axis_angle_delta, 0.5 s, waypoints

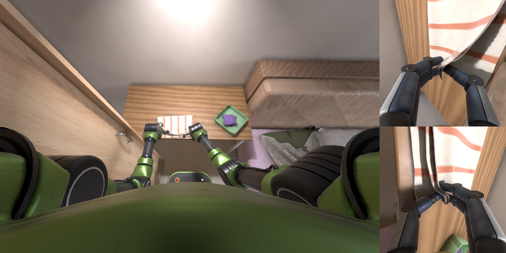R 497 -12 803, 62 19 -77, 74 21 64, 0, tips 0 -6 141, 12 7 144, -12 6 144. L 508 223 845, 71 0 -71, -71 1 -71, 0, tips 0 5 141, 12 -7 144, -12 -7 144. Base. Head 0 66. Camera 92 1 1789, 41 0 -91, 0 -100 0

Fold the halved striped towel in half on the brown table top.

right position: 0.0 -0.1 0.3; rotation: -0.03 0.01 1.00 1.5; thumb: 0.0 1.5 -0.8; index: 0.0 -1.1 -0.6; middle: 0.0 -1.3 -0.6
left position: 0.0 0.0 0.0; rotation: -0.81 -0.59 -0.03 0.6; thumb: 0.0 -1.5 -0.8; index: 0.0 1.3 -0.6; middle: 0.0 1.3 -0.6
base: 0.0 0.0 0.0
head: 0.1 -0.1
